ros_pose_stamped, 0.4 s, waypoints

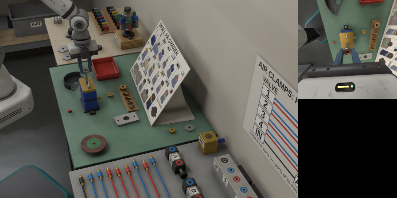R 338 -254 189, 1 -1 -100, 87 -49 1, 25. Base. Camera -528 -1378 1128, 59 52 -62, 67 -74 1
pose: {position: {x: 0.3376, y: -0.2545, z: 0.1889}, orientation: {x: 0.863, y: 0.505, z: 0.001, w: 0.007}}
gripper: {position: 0.0249}
base: {forward: 0.0000, left: 0.0000, turn_left: 0.000}

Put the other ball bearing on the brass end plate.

pose: {position: {x: 0.3377, y: -0.2545, z: 0.1782}, orientation: {x: 0.863, y: 0.505, z: 0.002, w: 0.007}}
gripper: {position: 0.0133}
base: {forward: 0.0002, left: 0.0000, turn_left: 0.000}
